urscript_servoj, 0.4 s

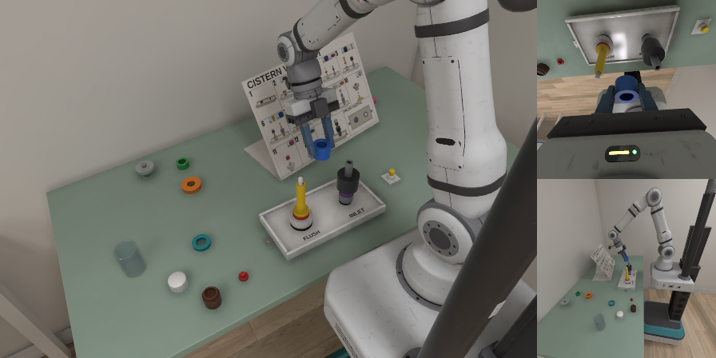R joints -10 16 118 3 71 5, 399 67 1032, -42 -3 -91, 5 -100 1, 41. Torso joints 520. Base. Camera -195 442 1627, 66 -27 -70, -43 -90 -7
servoj([-0.1675, 0.2774, 2.0597, 0.0458, 1.2354, 0.0931])
rq_move(161)
set_torso([0.520])
set_base([0.000, 0.000, 0.0000])

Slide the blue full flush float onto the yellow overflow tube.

servoj([-0.3130, 0.3225, 2.0877, 0.1224, 1.1550, 0.1916])
rq_move(252)
set_base([0.000, 0.000, -0.0001])
